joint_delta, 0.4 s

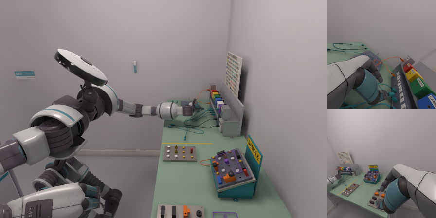R joints 118 117 -68 110 148 -73 -5, 397 -534 407, -6 70 -71, 97 21 13, 13, tips 22 34 153, 23 81 155, 8 54 93. L joints 45 57 -11 94 -13 -85 161, 731 782 95, 78 52 -35, 57 -82 4, 13, tips 21 -35 153, 23 -82 155, 9 -55 93. Torso joints 391. Base. Camera 653 -847 786, -15 91 -40, 99 14 -4

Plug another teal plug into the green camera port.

R500500501500500499501501t500500500i500500500m500500500 L569460505437516490405499t500500501i499500500m499500500 T499
